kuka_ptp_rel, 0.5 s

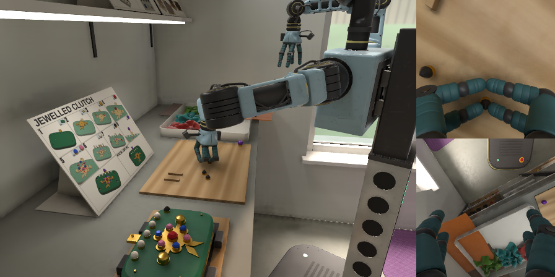R joints -1 140 24 115 -36 84 123, 365 -248 327, 0 0 -100, 0 100 0, 112, tips 19 -66 131, 19 66 131, -19 66 131, -19 -66 131. L joints 76 63 -93 114 -108 80 22, 430 271 11, 5 9 -99, 85 -53 0, 0, tips 19 7 108, 19 -7 109, -19 -11 109, -19 11 109. Torso joints 629. Base. Camera -167 1001 476, 58 -73 -36, -78 -62 0

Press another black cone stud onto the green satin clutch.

R: PTP_REL {A1 0.06, A2 -0.02, A3 -0.01, A4 0.04, A5 0.00, A6 0.01, A7 0.02}
L: PTP_REL {A1 0.43, A2 0.35, A3 0.32, A4 0.33, A5 0.47, A6 0.53, A7 -0.21}
L: SET_thumb({thumb_x 0.0, thumb_y -0.2, thumb_z -1.0})
L: SET_index({index_x 0.0, index_y 1.3, index_z -0.9})
L: SET_middle({middle_x 0.0, middle_y 1.0, middle_z -0.8})
